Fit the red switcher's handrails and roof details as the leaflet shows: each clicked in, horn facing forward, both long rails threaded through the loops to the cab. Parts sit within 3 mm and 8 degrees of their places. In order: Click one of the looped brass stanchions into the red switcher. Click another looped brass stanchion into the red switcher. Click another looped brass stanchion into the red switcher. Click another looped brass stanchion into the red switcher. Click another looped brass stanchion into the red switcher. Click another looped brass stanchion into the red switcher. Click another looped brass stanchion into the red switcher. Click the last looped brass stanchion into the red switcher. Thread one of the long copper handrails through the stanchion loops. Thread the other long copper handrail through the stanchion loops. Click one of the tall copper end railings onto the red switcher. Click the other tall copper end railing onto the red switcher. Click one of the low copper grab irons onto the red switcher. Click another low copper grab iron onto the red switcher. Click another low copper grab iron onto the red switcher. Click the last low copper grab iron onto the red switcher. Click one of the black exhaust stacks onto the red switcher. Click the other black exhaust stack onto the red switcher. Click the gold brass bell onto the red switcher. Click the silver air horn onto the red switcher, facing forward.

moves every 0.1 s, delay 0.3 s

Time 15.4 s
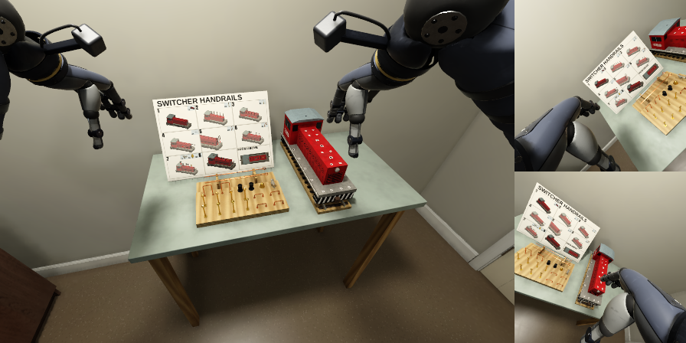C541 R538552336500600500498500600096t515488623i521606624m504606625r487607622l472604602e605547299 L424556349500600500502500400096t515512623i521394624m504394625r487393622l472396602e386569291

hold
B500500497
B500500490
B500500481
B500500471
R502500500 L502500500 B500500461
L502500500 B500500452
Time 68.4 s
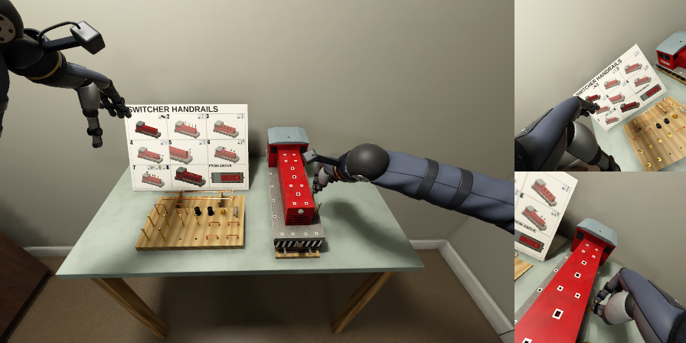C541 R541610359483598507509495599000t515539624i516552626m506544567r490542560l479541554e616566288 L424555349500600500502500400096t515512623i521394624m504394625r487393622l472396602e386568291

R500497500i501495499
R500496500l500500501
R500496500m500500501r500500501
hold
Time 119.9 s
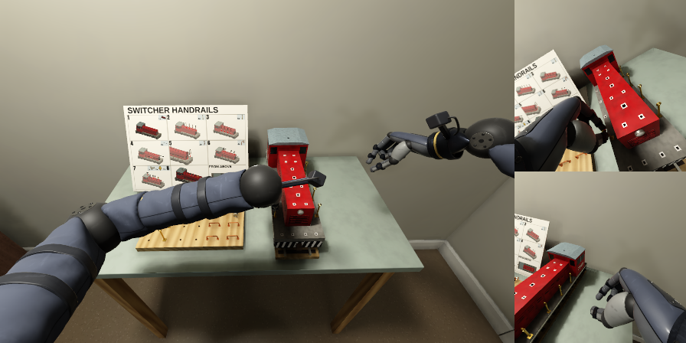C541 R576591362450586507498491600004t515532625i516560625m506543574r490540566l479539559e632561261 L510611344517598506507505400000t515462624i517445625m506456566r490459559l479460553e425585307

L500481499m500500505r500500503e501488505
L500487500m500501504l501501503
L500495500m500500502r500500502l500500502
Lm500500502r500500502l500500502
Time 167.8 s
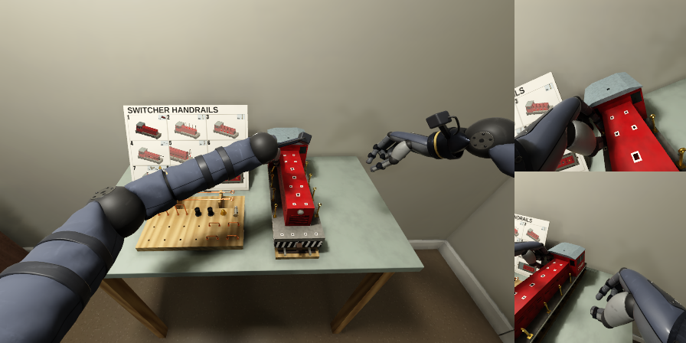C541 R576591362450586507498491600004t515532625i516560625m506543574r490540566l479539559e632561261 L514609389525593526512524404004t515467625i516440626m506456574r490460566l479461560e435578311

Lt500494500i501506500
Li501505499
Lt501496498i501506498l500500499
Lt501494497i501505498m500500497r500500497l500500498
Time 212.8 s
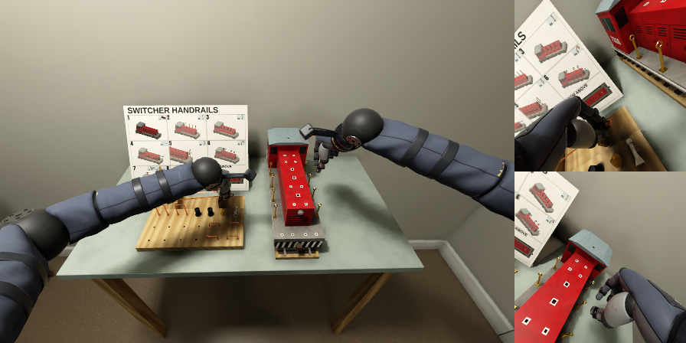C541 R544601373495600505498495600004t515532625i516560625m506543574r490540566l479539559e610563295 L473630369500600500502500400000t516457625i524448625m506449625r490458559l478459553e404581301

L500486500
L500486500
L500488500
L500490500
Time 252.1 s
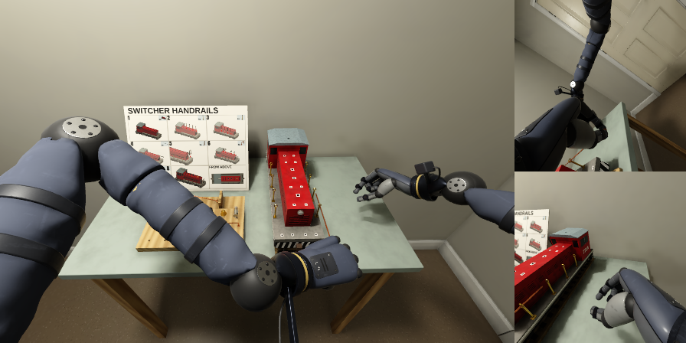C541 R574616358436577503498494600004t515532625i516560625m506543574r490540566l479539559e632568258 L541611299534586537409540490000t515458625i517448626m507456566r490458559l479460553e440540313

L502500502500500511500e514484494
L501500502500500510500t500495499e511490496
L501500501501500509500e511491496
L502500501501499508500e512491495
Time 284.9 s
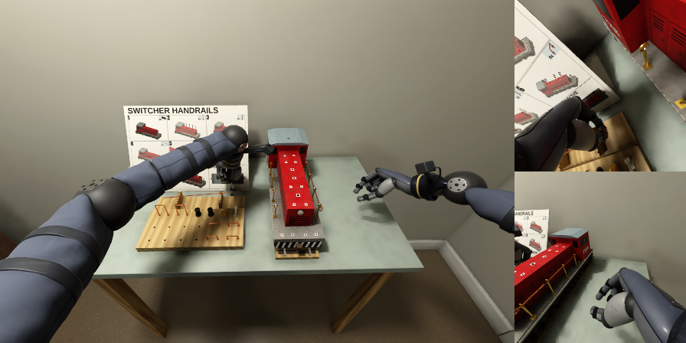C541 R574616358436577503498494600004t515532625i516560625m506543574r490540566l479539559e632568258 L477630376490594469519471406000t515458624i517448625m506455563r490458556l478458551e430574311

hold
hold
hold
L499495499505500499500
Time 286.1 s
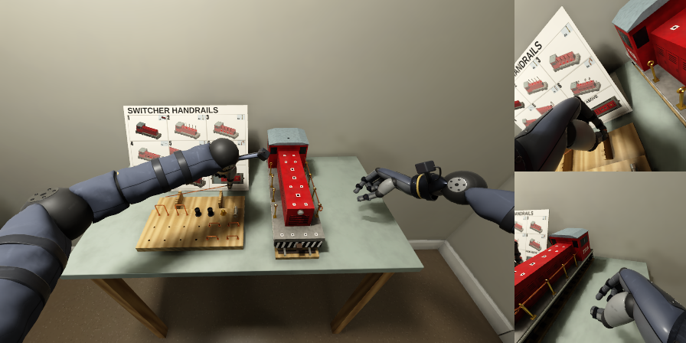C541 R574616358436577503498494600004t515532625i516560625m506543574r490540566l479539559e632568258 L476621375498600505522505403000t515458624i517449625m506455563r490458556l478458551e412575306

L495489497515494497500
L495489497514493497500
L495489496514493496500
L495490496515492496500e495505496
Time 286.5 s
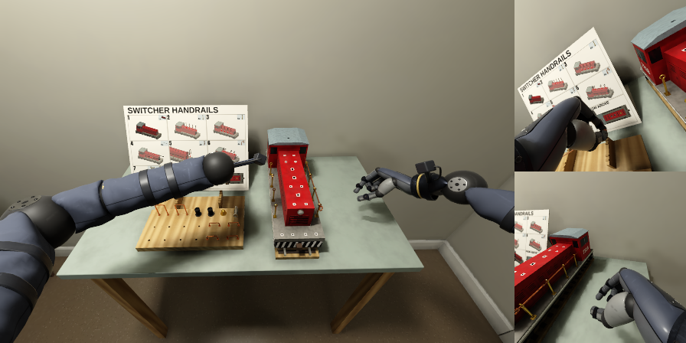C541 R574616358436577503498494600004t515532625i516560625m506543574r490540566l479539559e633568258 L474616375502596528530526408000t515458624i517449625m506455563r490458556l478458551e407577303

L495490496515491496500
L495490496514491496500
L494492497513491496500
L494492497513490497500
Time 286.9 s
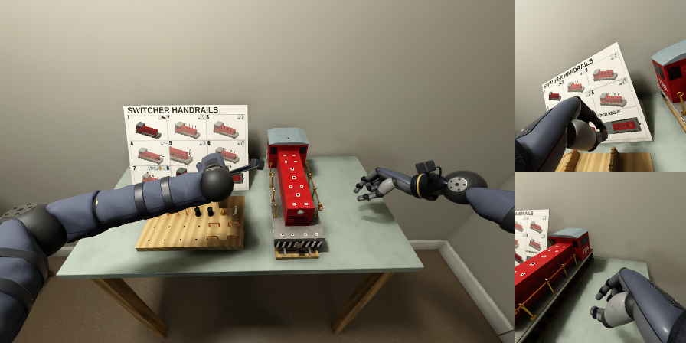C541 R574616358436577503498494600004t515532625i516560625m506543574r490540566l479539559e633568258 L472610374503588548543542420000t515458624i517449625m506455563r490458556l478458551e405579302

L495493497513490497500
L496494498513490497500
L496495498512489497500e511506503
L497496498511489498500
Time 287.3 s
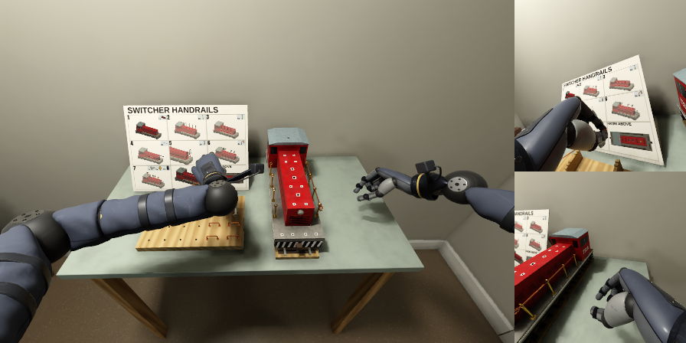C541 R574615358436577503498494600004t515532625i516560625m506543574r490540566l479539559e633568258 L469606373500576565556554437000t515458624i517449625m506455563r490458556l478458551e406583301

L497497499511490498500
L499499499511491499500
L499500499511491500500
L501501499510491501500
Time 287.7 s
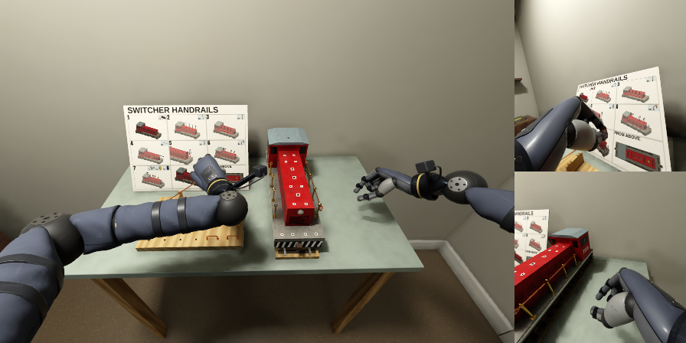C541 R574616358436577503498494600004t515532625i516560625m506543574r490540566l479539559e632568258 L468604373492564576566561456000t515458624i517449625m506455563r490458556l478458551e411586302

L501501499509491501500
L501501499509492501500
L501502499509493501500t502491497m500500499r500499500e516515497
L501502500508493501500e516522492
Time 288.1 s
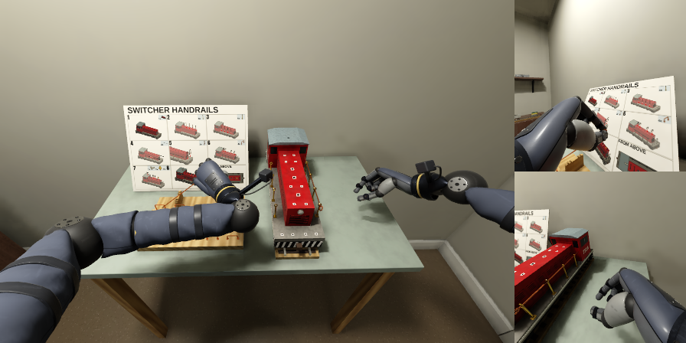C541 R574615358436577503498494600004t515532625i516560625m506543574r490540566l479539559e633568258 L467604373481552583570566475000t515458624i517449625m506455563r490458556l478458551e418590303

L501501500507494501500e515523491
L501501500506495501500e514519492
L501501500506495501500e513515493
L501501500506495501500e512511495
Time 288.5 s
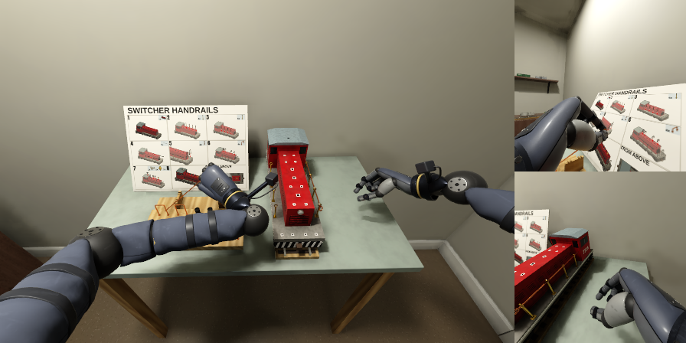C541 R574616358436577503498494600004t515532625i516560625m506543574r490540566l479539559e633568258 L467604373471541586571569490000t516459624i517449625m506455562r490457556l478458551e425598300

L500501499504496501500e509509496
L500501499502498500500
L500500500
hold
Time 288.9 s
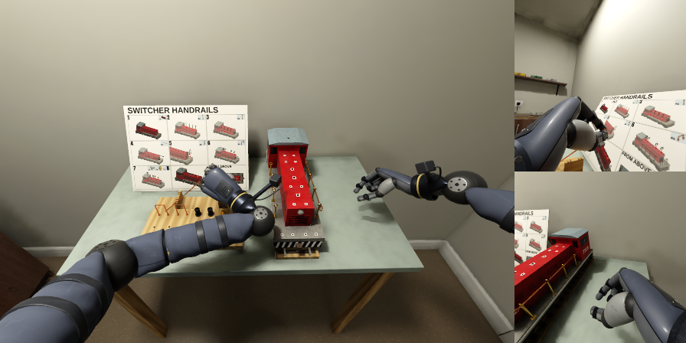C541 R574616358436577503498494600004t515532625i516560625m506543574r490540566l479539559e632568258 L467604373465534587571571501000t516459624i517449625m506455562r490457556l478458551e429603298

hold
L500495500500501502500
L500490500500502503500e496500499
L500488500500503503500e495502497
L499488499500503504500e494501498
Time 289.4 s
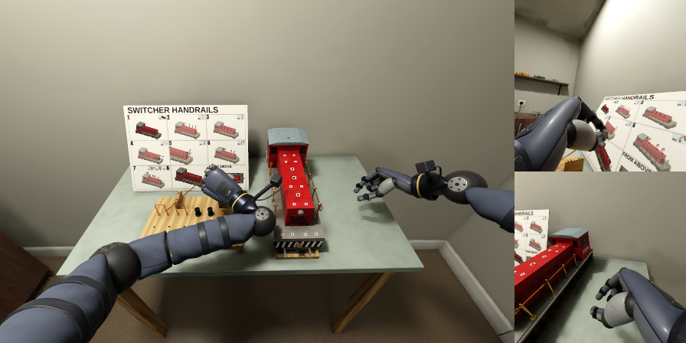C541 R574616358436577503498494600004t515532625i516560625m506543574r490540566l479539559e632568258 L468604373465533587570571501000t516459624i517449625m506455562r490457556l478458551e429603298

L499489498501503505500e493501498
L499490498501503505500e493502497
L500493498501504505500e493502496
L501495497501504505500e492503496
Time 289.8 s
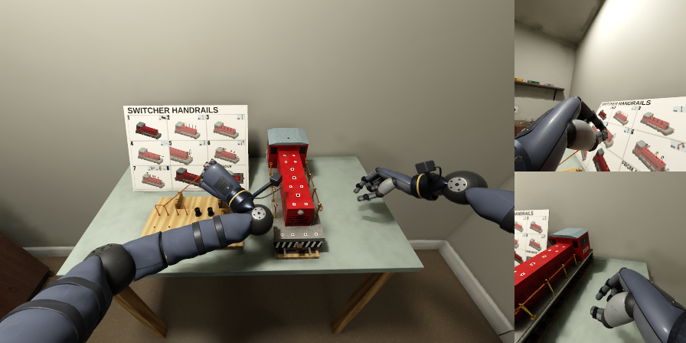C541 R574616358436577503498494600004t515532625i516560625m506543574r490540566l479539559e633568258 L468598372467531589565576498000t516459624i517449625m506455562r490457556l478458551e427604297

L503495496501505506500e493504496
L504496494501505506500e493504495
L506496492502505506500e493504494
L507497491502505507500e494505494
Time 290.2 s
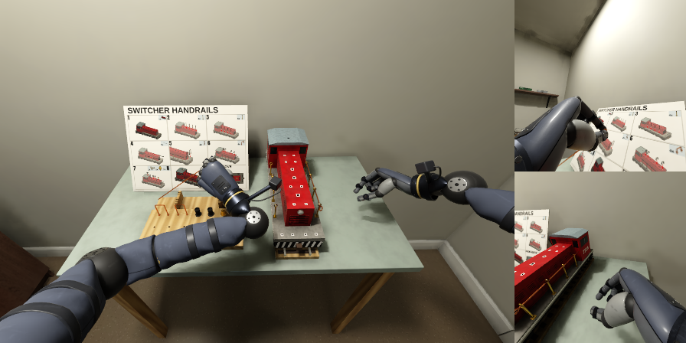C541 R574616358436577503498494600004t515532625i516560625m506543574r490540566l479539559e633568258 L468596371470528591559580495000t516459624i517449625m506455562r490457556l478458551e424605295

L508498490502506507500e494508491
L509499488503507507500e494510489
L509499486503507506500e493512487
L510499485503507506500e493511487
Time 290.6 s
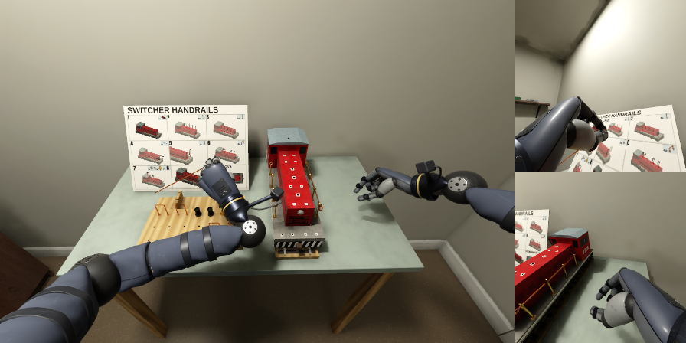C541 R574616358436577503498494600004t515532625i516560625m506543574r490540566l479539559e633568258 L471594368475523594551586493000t516459624i517449625m506455562r490457556l478458551e421608292

L511500483503508506500e492507489
L512501479503508506500
L514502474503508506500
L515502469503509506500
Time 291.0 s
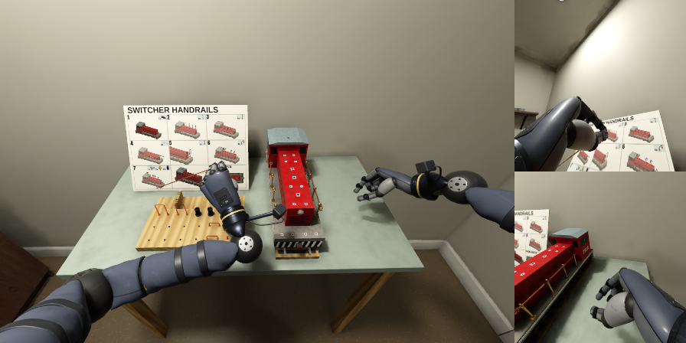C541 R574616358436577503498494600004t515532625i516560625m506543574r490540566l479539559e633568258 L476594361483517597542590492000t516459624i517449625m506455562r490457556l478458551e418612287

L516503465503509506500
L517504462503509505500e493503493
L517504461503509504500e494503494
L516504462503510504500e494504493
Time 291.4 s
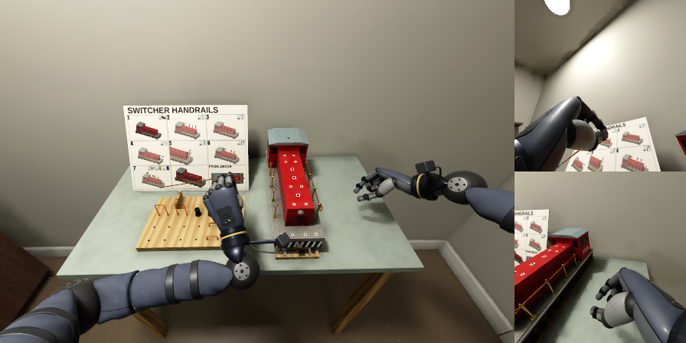C541 R574616358436577503498494600004t515532625i516560625m506543574r490540566l479539559e633568258 L483595348495512599532594491000t516459624i517449625m506455562r490457556l478458551e414614283

R499499499 L514504464502510503500e494504492
R497497499 L513503466502511502500e494503492
R496496499500500499500 L512503469502512502500e493501493
R495496498499500498500 L510504471501512501500e492500494
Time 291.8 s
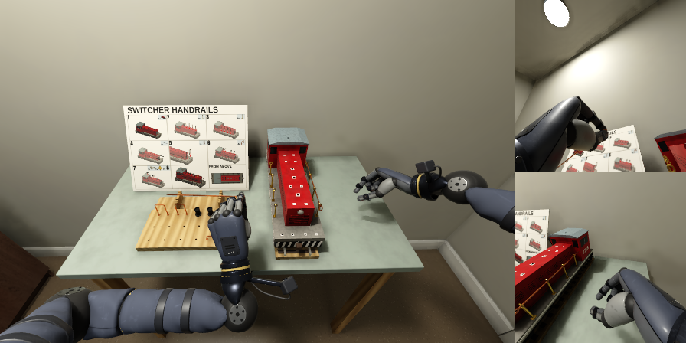C541 R574615358436577503498494600004t515532625i516560625m506543574r490540566l479539559e633568258 L491596332509508599525596490000t516459624i517449625m506455562r490457556l478458551e412615280

R495496497500500498500 L509503472500512501500e491499495
R494495498500501498500 L509503473500513501500e491498495
R493494498500501497500 L508503474500513500500e490497496
R492494497500500497500 L508503474501513500500e490496497
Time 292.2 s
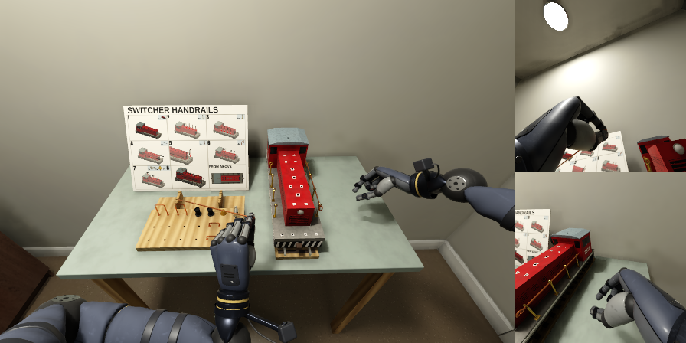C541 R572614357438578503498495600004t515532625i516560625m506543574r490540566l479539559e633567258 L497598317528507596521597487000t516459624i517449625m506455562r490457556l478458551e408616277

R492494497500500497500 L507503475501514500500e489495497
R492493497500500497500 L506503476500514500500e489494498
R491493496500500497500 L505503478500513500500
R491493496500500497500 L505502480500513500500
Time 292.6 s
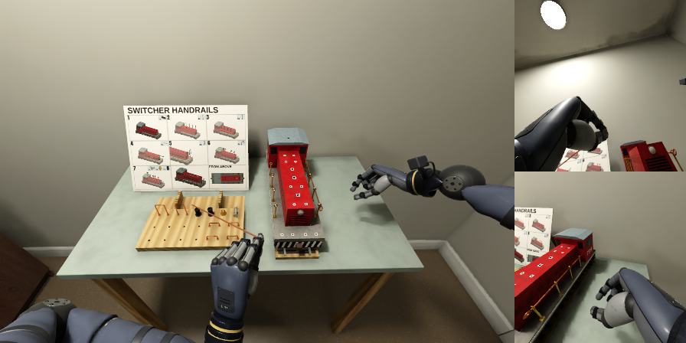C541 R569611356441581503498495600004t515532625i516560625m506543574r490540566l479539559e633566259 L501599305547507588518597483000t516459624i517449625m506455562r490457556l478458551e404614275

R490493496500500497500 L505503482500514500500
R490493497500500497500 L505503483501514500500
R490492497500500497500 L505503486501513500500
R491492497500500496500 L504503488500512500500
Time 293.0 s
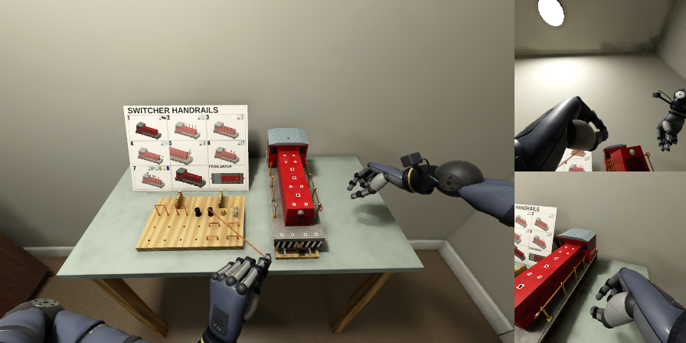C541 R565609355445583503498495600004t515532625i516560625m506543574r490540566l479539559e633565259 L503600297561507579515597480000t516459624i517449625m506455562r490457556l478458551e400612275

R491493497500500496500 L504502489500512501500
R491493496500500497500 L503502491500511501500e494489508
R491493496500500497500 L503503492500511500500e496489509
R492494497500500497500 L504503493500511500500
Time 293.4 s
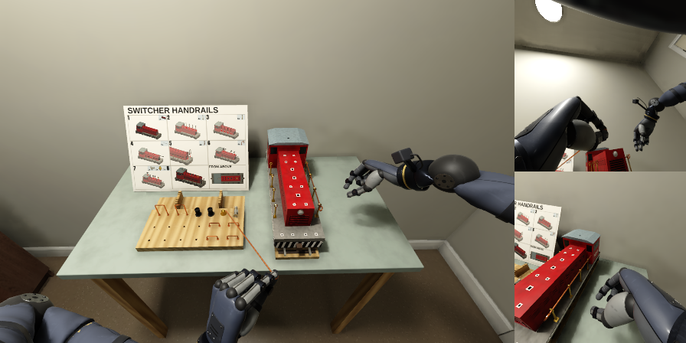C541 R561605353450586503498495600004t515532625i516560625m506543574r490540566l479539559e632564261 L506602290576507565510597478000t516459624i517449625m506455562r490457556l478458551e396608276

R492494497500500497500 L504502494500511500500
R492494497500500497500 L503502494500510500500t500490496i501508497
R493494497 L502502495500509501500
R494495498500500498500 L502502495500509501500
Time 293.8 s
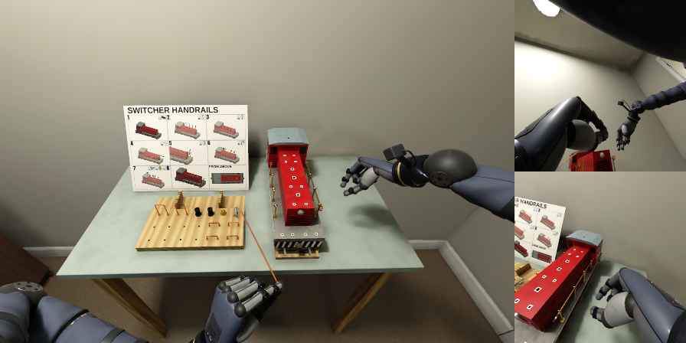C541 R557603352454589504498495600004t515532625i516560625m506543574r490540566l479539559e632564262 L508603287585507552506597477000t516459624i517449625m506455562r490457556l478458551e395603280

R494496498500500498500 L502502496500509500500
R494496498500500498500 L502502497500508500500
R496496498 L502502498500507501500
R497497499500500499500 L501501498500507501500
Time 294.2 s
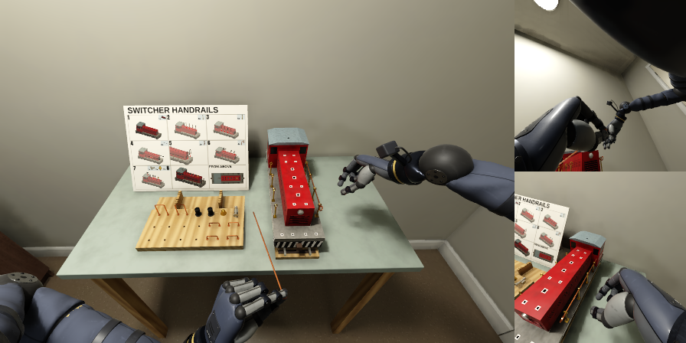C541 R555601351456590504498495600004t515532625i516560625m506543574r490540566l479539559e631564264 L509603285591507541503597476000t515458624i517449625m506455562r490457556l478458551e394600282

R498499499 L501501498500507500500
L501501499500506500500
L501501500500505500500
L501501500500504500500
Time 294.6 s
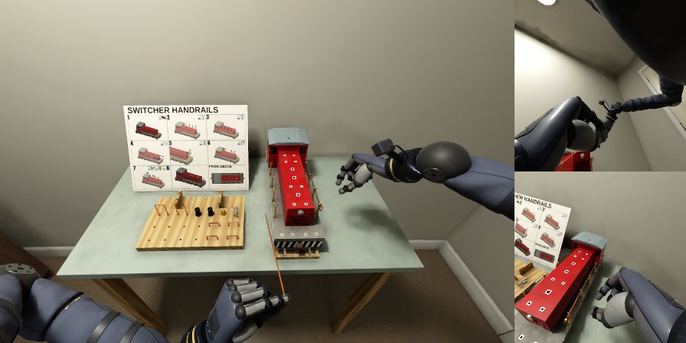C541 R554600350458591504498495600004t515532625i516560625m506543574r490540566l479539559e631564265 L510604284595508531500597476000t515458624i517449625m506455562r490457556l478458551e393596284

hold
hold
hold
hold
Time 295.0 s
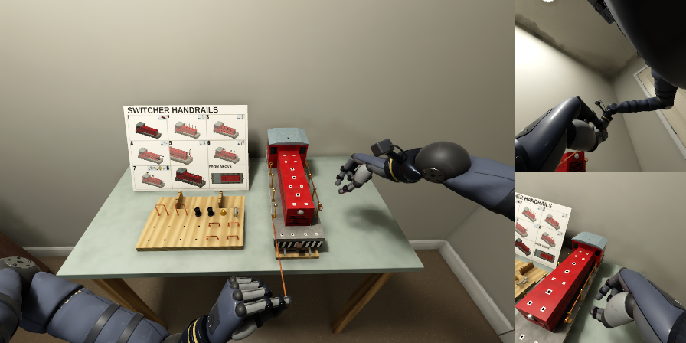C541 R554600350458590504498495600004t515532625i516560625m506543574r490540566l479539559e631564265 L510605283596508526498597476000t515458624i517449625m506455562r490457556l478458551e393595286

hold
hold
L500500501501501500500
hold
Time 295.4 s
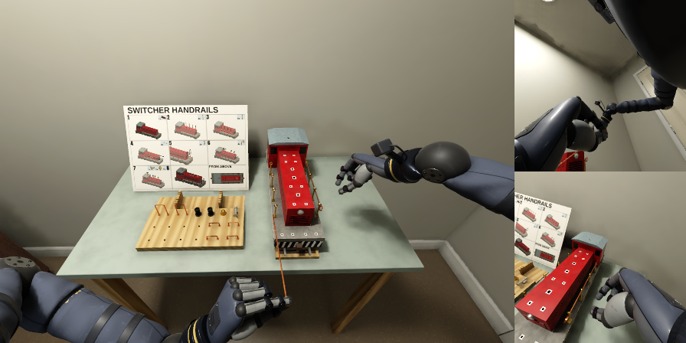C541 R554600350458590504498495600004t515532625i516560625m506543574r490540566l479539559e631564265 L510605283596508526498597476000t515458624i517449625m506455562r490457556l478458551e393595286

L500500502502501500500
L500500502502501499500
L500499502502501499500
L500500502502501499500
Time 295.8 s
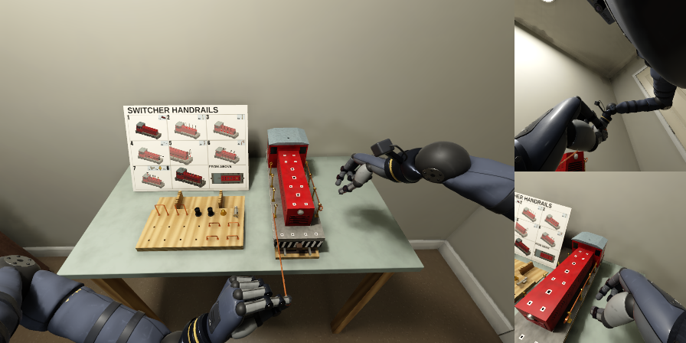C541 R554600350458591504498495600004t515532625i516560625m506543574r490540566l479539559e631564265 L510605284597507525498598478000t515458624i517449625m506455562r490457556l478458551e393594286

L500500503502502500500
L500500502
L500500502501501499500
L500500502502501499500
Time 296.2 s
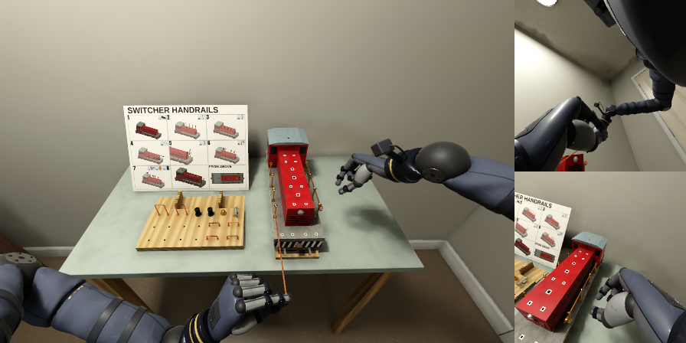C541 R554600350458591504498495600004t515532625i516560625m506543574r490540566l479539559e631564265 L510605285597506523498598481000t515458624i517449625m506455562r490457556l478458551e394593287

hold
hold
hold
hold
